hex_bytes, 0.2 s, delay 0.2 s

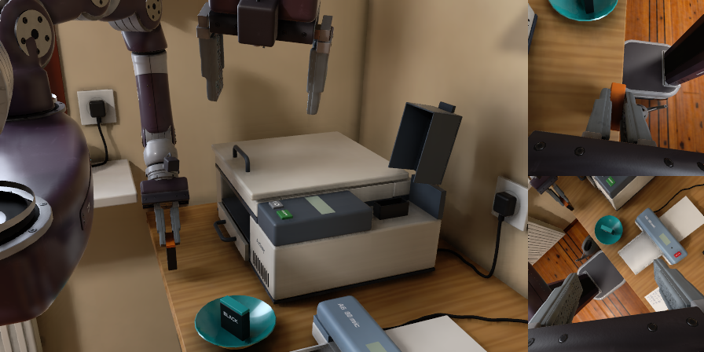R 0 105 512, -2 92 40, 98 10 -17, 94. L -191 484 886, 16 79 -60, -97 1 -25, 17. Camera 567, 0 36 93, 100 0 0

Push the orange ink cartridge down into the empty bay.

80080080080080080000092F7156FF95A7FB62EFFF
